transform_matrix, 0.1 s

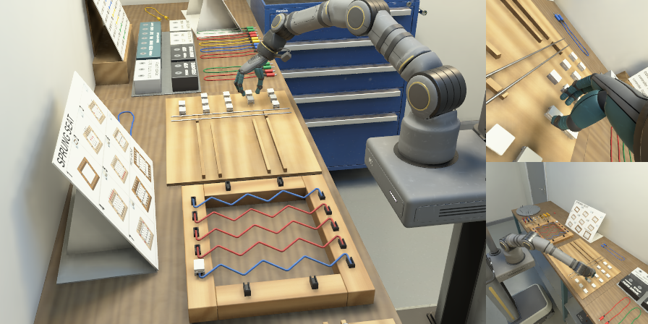R 419 -458 49, 0 0 -100, 100 0 0, 30, tips 13 18 104, 20 61 106, 6 61 106. Base. Camera 636 1123 743, -10 -85 -51, -99 13 -2
matrix: -0.004 1.000 -0.004 0.419 1.000 0.004 0.002 -0.458 0.002 -0.004 -1.000 0.049; gripper: 0.030; thumb: 0.013 0.018 0.104; index: 0.020 0.061 0.106; middle: 0.006 0.061 0.106
base: 0.000 0.000 0.000

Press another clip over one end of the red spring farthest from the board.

matrix: -0.003 1.000 -0.002 0.418 1.000 0.003 -0.003 -0.463 -0.003 -0.002 -1.000 0.042; index: 0.020 0.061 0.105; middle: 0.006 0.060 0.105
